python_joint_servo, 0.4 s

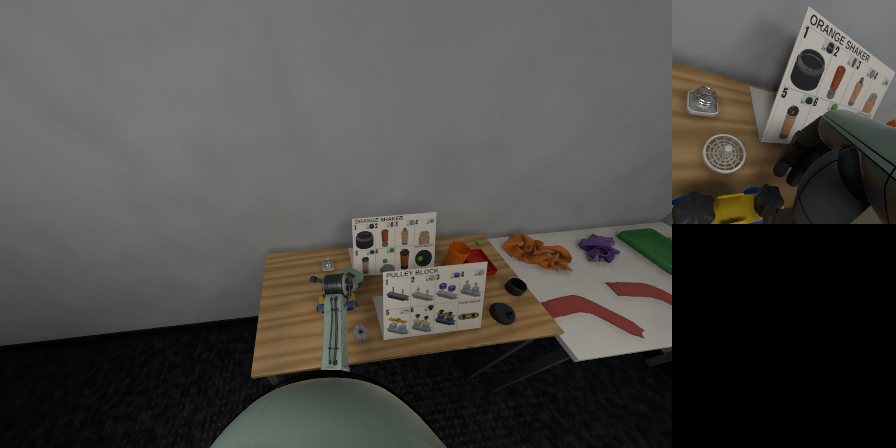R joints 5 4 102 -19 -74 30, 595 -92 132, 0 0 -100, 82 -58 0, 34, tips 20 31 147, 30 84 149, 8 84 149, -13 49 78. Torso joints 841. Base. Head -5 43. Camera 112 -8 976, 72 -6 -69, -8 -100 0
arm.servo_j([0.088, 0.072, 1.783, -0.323, -1.290, 0.528])
arm.gripper.move(0.034)
arm.move_thumb(0.020, 0.031, 0.147)
arm.move_index(0.030, 0.084, 0.149)
arm.move_middle(0.008, 0.084, 0.149)
arm.move_ring(-0.013, 0.049, 0.078)
torso.move(0.841)
base.move(0.000, 0.000, 0.000)
head.move(-0.080, 0.758)

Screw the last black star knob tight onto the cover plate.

arm.servo_j([0.086, 0.072, 1.782, -0.329, -1.293, 0.539])
arm.gripper.move(0.048)
arm.move_thumb(0.020, 0.023, 0.148)
arm.move_index(0.031, 0.089, 0.150)
arm.move_middle(0.008, 0.090, 0.150)
arm.move_ring(-0.013, 0.049, 0.080)
